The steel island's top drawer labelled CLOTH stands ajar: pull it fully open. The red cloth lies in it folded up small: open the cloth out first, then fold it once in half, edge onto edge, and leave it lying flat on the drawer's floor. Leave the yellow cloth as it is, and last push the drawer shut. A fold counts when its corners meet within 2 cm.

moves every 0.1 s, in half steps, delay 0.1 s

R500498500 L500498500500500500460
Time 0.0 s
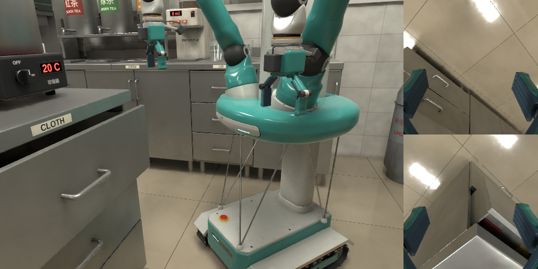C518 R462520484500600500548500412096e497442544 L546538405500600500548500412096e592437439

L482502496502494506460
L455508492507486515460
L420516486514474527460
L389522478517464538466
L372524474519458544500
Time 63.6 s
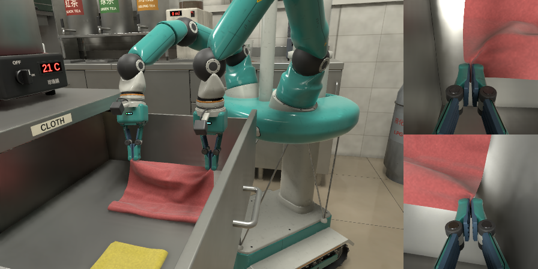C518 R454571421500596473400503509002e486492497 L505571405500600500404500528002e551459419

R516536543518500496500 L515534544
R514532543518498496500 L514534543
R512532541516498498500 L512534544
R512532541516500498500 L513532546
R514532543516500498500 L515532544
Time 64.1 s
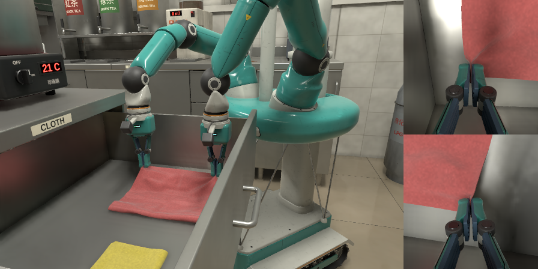C518 R457582432503599489401504509002e485493497 L509582417500600500404500528002e546462419

R512530541516500498500 L514530543
R513526536514500499500 L511526537
R507516522 L509516524
L505504509501500502500
L501498502
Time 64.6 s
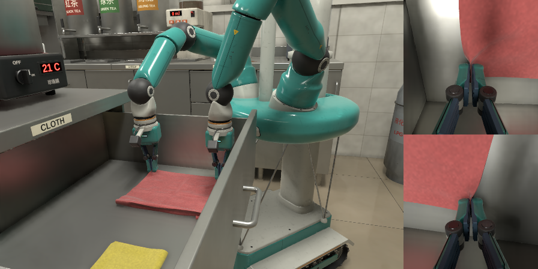C518 R460590442505600501401505510002e484495497 L512590427500600500404500528002e541466420

hold
hold
hold
L502498499
L500498497
hold
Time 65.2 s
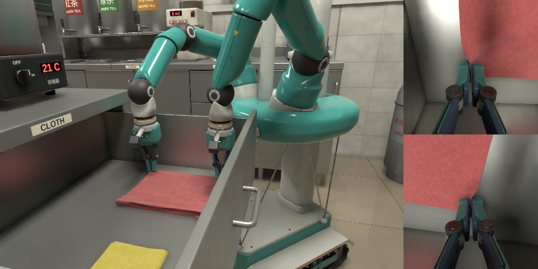C518 R460590442505600501401505510002e484495497 L512590427500600500404500528002e541466419

hold
hold
L503498500500500500522
hold
hold
hold
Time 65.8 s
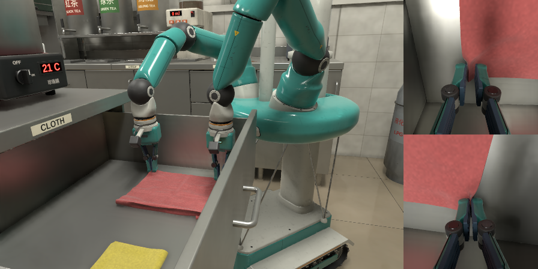C518 R460590442505600501401505510002e484495497 L512590427500600500404500528016e542466419

hold
hold
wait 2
L500482500
L499458498
L494446482
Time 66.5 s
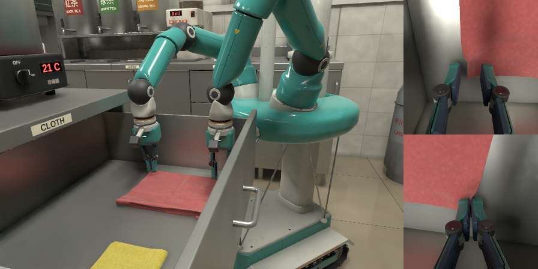C518 R460590442505600501401505510002e484495497 L512588427500600500404500528024e542465419

L486454453
L476472422
L470484404
L468490398
L468490395
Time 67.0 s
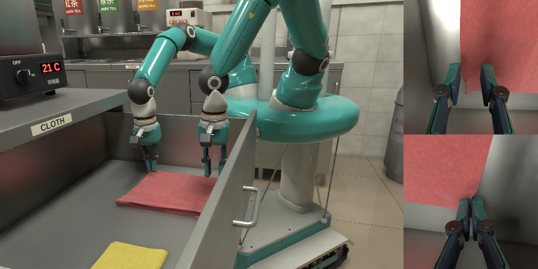C518 R460590442505600501401505510002e484495497 L506579409500600501404500528024e548462418

L470492404
L476492422
L485494448
hold
L499498496
